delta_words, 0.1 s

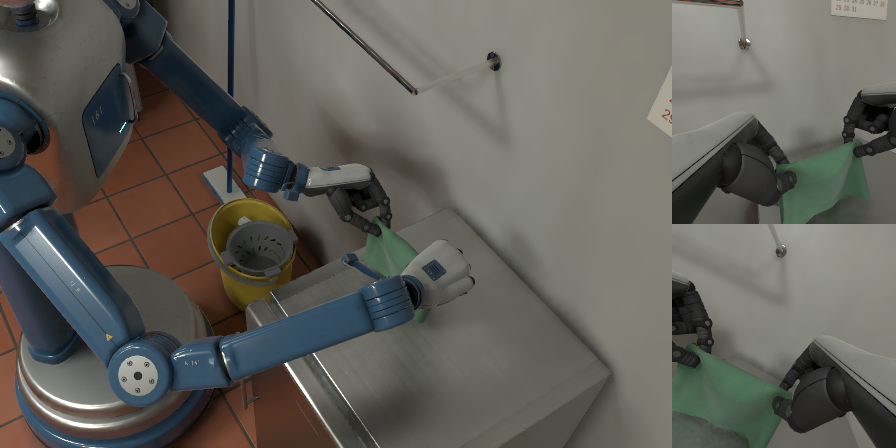R 252 1180 900, 17 90 40, 74 -39 55, 0, tips 23 56 174, 23 82 177, 10 64 89, -14 61 80, -31 59 72. L 144 1184 1040, 57 75 -33, -78 38 -49, 0, tips 25 -57 175, 24 -80 177, 10 -64 89, -14 -61 80, -31 -59 72. Camera 2176, 3 75 66, 100 -4 0

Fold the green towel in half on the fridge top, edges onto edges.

R right 0t501520492i503478492m500500500r500500500l501500500 L right 0t500479491i504523491m500500500r500500500l501500500
